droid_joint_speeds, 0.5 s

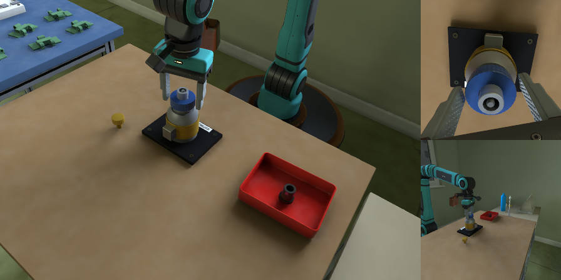R joints 0 5 99 0 76 162, 700 0 118, 0 0 -100, 31 -95 0, 68. Camera 1126 356 563, -59 -38 -72, -60 80 7

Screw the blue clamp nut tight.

[0.00, 0.00, 0.00, 0.00, 0.00, -2.03, 0.41]
